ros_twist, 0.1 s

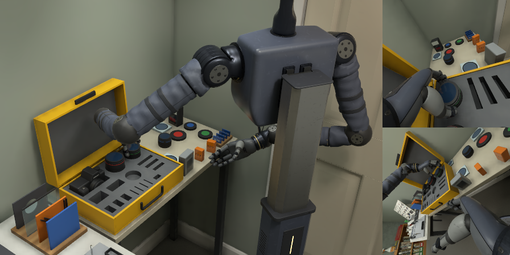R 174 112 161, -51 86 -9, 78 42 -46, 96, tips 15 -12 123, 21 106 124, 4 106 125, -13 107 122, -28 104 102. L 429 395 103, -14 -16 -98, -74 67 0, 65, tips 15 -6 125, 24 -86 126, 6 -86 125, -10 -43 56, -22 -42 51. Base. Camera -1264 837 1290, 79 -32 -53, -36 -93 3

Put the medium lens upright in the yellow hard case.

right_twist: {linear: {x: 0.000, y: 0.000, z: 0.000}, angular: {x: 0.00, y: 0.00, z: 0.00}}
right_gripper: {position: 0.096}
right_thumb: {thumb_x: 0.000, thumb_y: 0.000, thumb_z: 0.000}
right_index: {index_x: 0.000, index_y: 0.000, index_z: 0.000}
right_middle: {middle_x: 0.000, middle_y: 0.000, middle_z: 0.000}
right_ring: {ring_x: 0.000, ring_y: 0.000, ring_z: 0.000}
right_little: {little_x: 0.000, little_y: 0.000, little_z: 0.000}
left_twist: {linear: {x: 0.000, y: -0.010, z: 0.048}, angular: {x: 0.00, y: 0.00, z: 0.00}}
left_gripper: {position: 0.076}
left_thumb: {thumb_x: 0.000, thumb_y: 0.026, thumb_z: 0.000}
left_index: {index_x: 0.000, index_y: -0.021, index_z: 0.000}
left_middle: {middle_x: 0.000, middle_y: -0.028, middle_z: 0.000}
left_ring: {ring_x: 0.004, ring_y: 0.011, ring_z: 0.029}
left_little: {little_x: -0.004, little_y: 0.010, little_z: 0.011}
cmd_vel: {linear: {x: 0.000, y: 0.000}, angular: {z: 0.00}}
